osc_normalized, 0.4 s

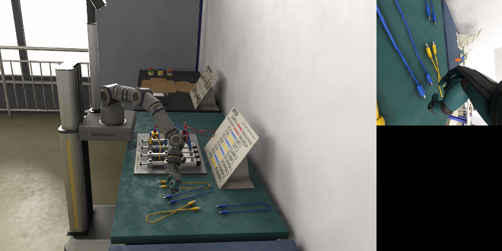R 375 -542 43, -46 -20 -86, 41 -91 0, 13, tips 14 21 90, 14 57 92, 5 37 62. Base. Camera 345 -1685 832, 8 92 -39, 100 -6 6

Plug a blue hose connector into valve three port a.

[0.018, 0.044, -0.187, 0.007, -0.018, -0.016, 0.66, 0.000, 0.000, 0.000, 0.000, 0.000, 0.000, 0.000, 0.000, 0.000, 0.000, 0.000, 0.000]
